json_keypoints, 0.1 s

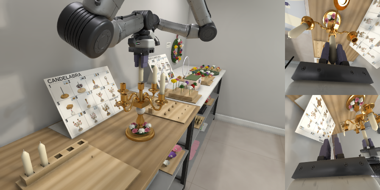R 222 -255 390, 28 49 -82, -86 50 0, 15. L 156 33 346, 0 0 -100, 95 -32 0, 20. Base. Camera 0 749 473, 19 -92 -34, -98 -21 2
{"right": {"points": [187.9, -314.5, 488.4, 237.0, -264.0, 389.7, 207.0, -246.6, 389.8]}, "left": {"points": [155.7, 33.0, 465.7, 175.2, 26.5, 345.8, 137.1, 39.5, 345.7]}, "base": [0.0, 0.0, 0.000]}

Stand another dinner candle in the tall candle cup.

{"right": {"points": [188.0, -314.4, 488.3, 237.1, -263.7, 389.7, 207.2, -246.3, 389.8]}, "left": {"points": [154.6, 32.6, 461.4, 171.6, 26.9, 341.5, 138.1, 38.4, 341.4]}, "base": [0.0, 0.0, -0.001]}
